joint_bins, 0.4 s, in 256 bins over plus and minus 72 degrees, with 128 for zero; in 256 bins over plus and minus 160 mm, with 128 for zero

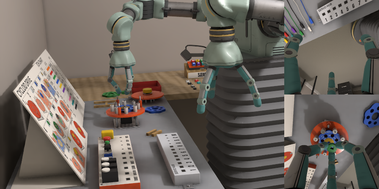R joints 98 22 -104 90 -111 95 51, 529 -82 125, 0 0 -100, -97 23 0, 21, tips 0 -18 147, 17 10 147, -16 10 147. L joints 118 83 -106 104 -128 125 -113, 379 509 208, 0 0 -100, 0 -100 0, 142, tips 0 82 147, 71 -41 147, -71 -41 147. Torso joints 322. Base. Camera 780 1525 494, -19 -95 -23, -98 21 -6

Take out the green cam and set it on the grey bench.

131 150 124 143 126 127 121 12 128 128 128 128 128 128 128 128 128 128 128 128 128 128 128 128 255 128 128 128 128 128 128 128 128 128 128 128 128 128
